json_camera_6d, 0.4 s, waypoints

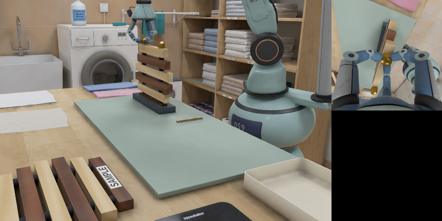R -86 -268 1334, -1 96 28, 97 -6 23, 19, tips 0 -18 131, 15 9 132, -15 9 132. Base. Camera 363, 1 -96 -28
{"arm": {"position": [-0.086, -0.268, 1.334], "rotation": [-0.236, -0.271, 0.933, 0.972, -0.059, 0.229], "gripper": 0.019, "thumb": [0.000, -0.018, 0.131], "index": [0.015, 0.009, 0.132], "middle": [-0.015, 0.009, 0.132]}, "base": [0.000, 0.000, 0.000]}

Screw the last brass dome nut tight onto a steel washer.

{"arm": {"position": [-0.086, -0.269, 1.333], "rotation": [0.051, -0.279, 0.959, 0.999, 0.021, -0.047], "gripper": 0.024, "thumb": [0.000, -0.022, 0.131], "index": [0.017, 0.011, 0.132], "middle": [-0.018, 0.010, 0.132]}, "base": [0.000, 0.000, 0.000]}
